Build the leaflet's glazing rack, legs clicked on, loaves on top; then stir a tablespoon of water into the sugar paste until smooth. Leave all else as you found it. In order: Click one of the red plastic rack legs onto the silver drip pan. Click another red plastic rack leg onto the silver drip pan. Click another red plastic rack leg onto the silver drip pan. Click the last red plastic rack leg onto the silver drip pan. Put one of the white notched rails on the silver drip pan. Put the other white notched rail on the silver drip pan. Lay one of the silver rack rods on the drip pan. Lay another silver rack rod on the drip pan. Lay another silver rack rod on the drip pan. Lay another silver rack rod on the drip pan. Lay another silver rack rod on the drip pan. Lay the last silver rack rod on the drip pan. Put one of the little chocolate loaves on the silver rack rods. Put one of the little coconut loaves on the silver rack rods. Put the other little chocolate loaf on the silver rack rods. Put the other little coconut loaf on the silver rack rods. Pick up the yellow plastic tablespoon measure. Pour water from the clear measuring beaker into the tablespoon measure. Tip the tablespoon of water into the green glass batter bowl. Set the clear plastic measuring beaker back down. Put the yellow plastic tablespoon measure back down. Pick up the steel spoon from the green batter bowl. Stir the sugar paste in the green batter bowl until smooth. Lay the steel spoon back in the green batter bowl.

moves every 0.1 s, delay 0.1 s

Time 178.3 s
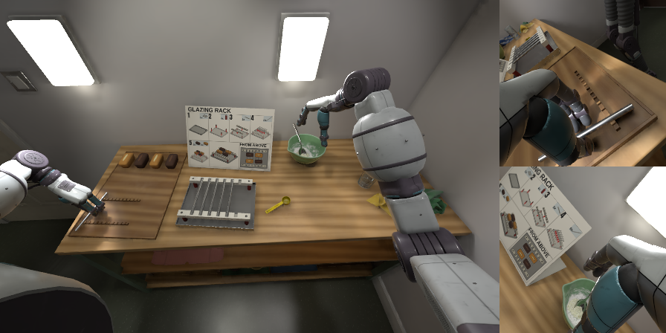C547 R562614397500600500457500590119t521486652i530630654m506630655e608622287 L339677348500600500401500516018t521461653i534423654m509423654e342590256

Lt500495500i499504500m500505500
Lt500494500i500505500m500505500
Lt500494499m500505500
Lt500493499i501500500m499500500
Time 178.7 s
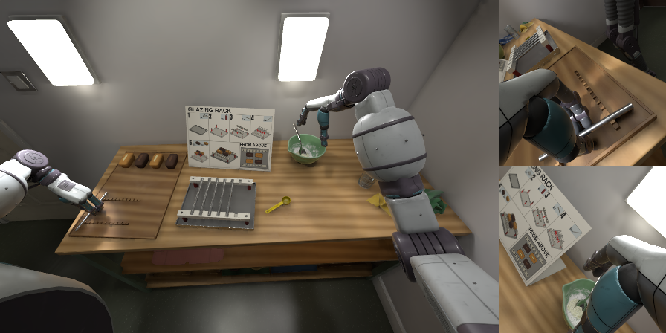C547 R562614397500600500457500590119t521486652i530630654m506630655e608622287 L339677348499600500401499516010t521459654i534428655m510428655e342590256

Lt500492499i500499500
Lt501494498i499503499m500503499
Lt501487496i498508498m500508497
Lt502479492i498512496m499512495
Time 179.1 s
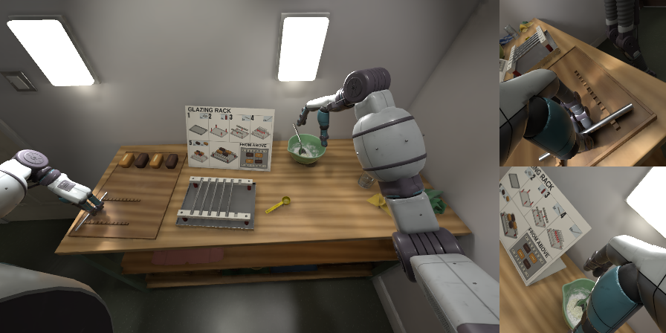C547 R562614397500600500457500590119t521486652i530630654m506630655e608622287 L339677348499600500401499516008t521456654i534428655m509428655e342590256

Lt502477492i498512496m499512495
L501503499
L501500499
L501495500
L500485500
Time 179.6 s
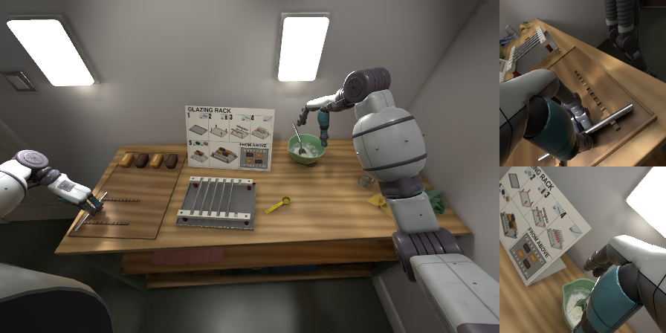C547 R562614397500600500457500590119t521486652i530630654m506630655e608622286 L339677347499600500401499516004t521455653i534431654m510431654e342590255

L500475501
L500471500
L501473499e492481496
L500484499e494485499
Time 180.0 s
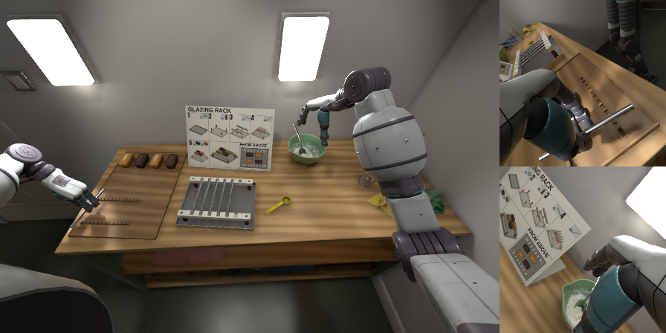C547 R562614397500600500457500590119t521486652i530630654m506630655e608621287 L340668348500600500401500516004t521455653i534431654m510430655e340585254

L500494500e498495501
Le500500501
hold
L501499500
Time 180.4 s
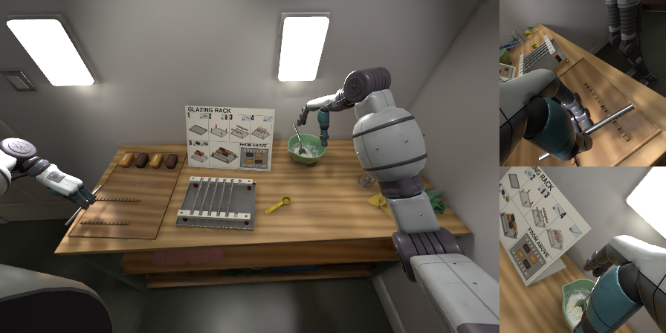C547 R562614397500600500457500590119t521486652i530630654m506630655e608621286 L340664347500600500401500516004t521455653i534431654m510431655e338581253

L507490500
L515482500
L534485502
L552495503499499500500
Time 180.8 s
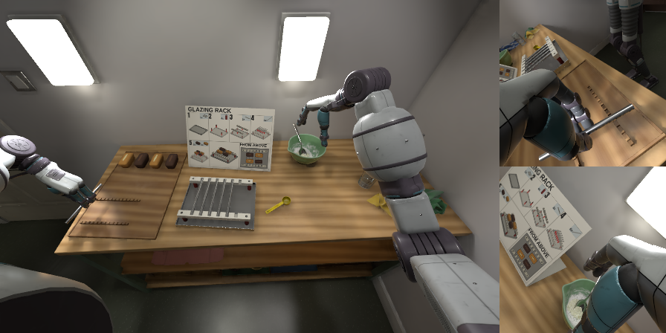C547 R562614397500600500457500590119t521486652i530630654m506630655e608621286 L343660348500600500401500516004t521455653i534431654m510431655e337578252

L561500504e501505497
L562500504500498499500e501505498
L562501502e502507499
L562503500
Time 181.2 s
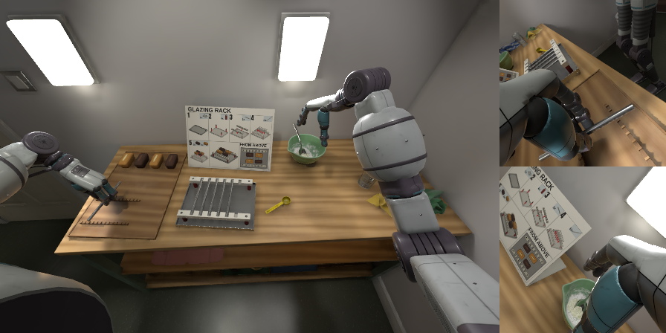C547 R562614396500600500457500590119t521486652i530630654m506630655e608621286 L369659349499600499401499514004t521455653i534431654m510431655e337580251

L560502501501499499500
L560502503
L560500504500498499500
L561498505
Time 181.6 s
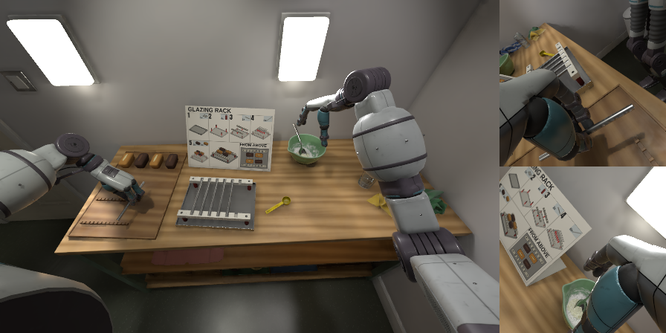C547 R562614396500600500457500590119t521486652i530630654m506630655e608621287 L394660350499600500401499513004t521455653i534431654m510430655e341588254

L561498506
L561499507501499499500
L562500506501498499500
L562499506
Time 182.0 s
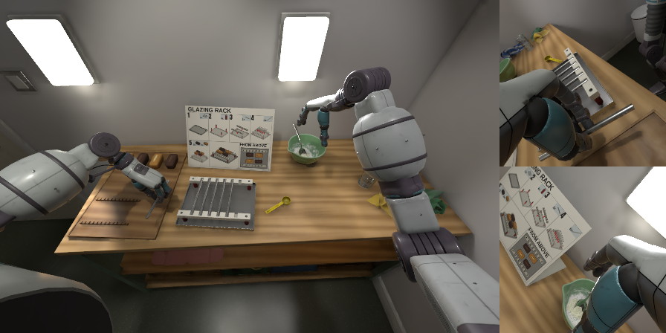C547 R562614396500600500457500590119t521486652i530630654m506630655e608621286 L419659352499600500401499511004t521455653i534431654m510430655e348599261

L561499504500499499500
L560499503500498499500
L561500504
L561500505
